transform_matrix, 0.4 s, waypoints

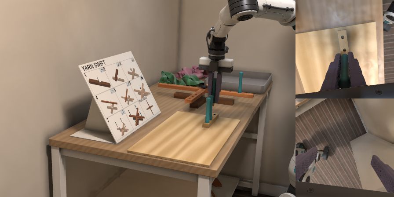R 386 -421 386, 0 0 -100, 0 -100 0, 128. L 274 430 101, 1 0 -100, -80 -59 -1, 16. Base. Camera -950 1469 512, 83 -49 -25, -51 -86 2
right matrix: 1.000 0.000 -0.001 0.386 0.000 -1.000 0.001 -0.421 -0.001 -0.001 -1.000 0.386; gripper: 0.128
left matrix: 0.593 -0.805 0.008 0.274 -0.805 -0.593 -0.001 0.430 0.006 -0.005 -1.000 0.101; gripper: 0.016
base: 0.000 0.000 0.000

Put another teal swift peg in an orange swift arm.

left matrix: 0.594 -0.805 0.001 0.421 -0.805 -0.594 0.001 0.400 -0.001 -0.002 -1.000 0.110; gripper: 0.008
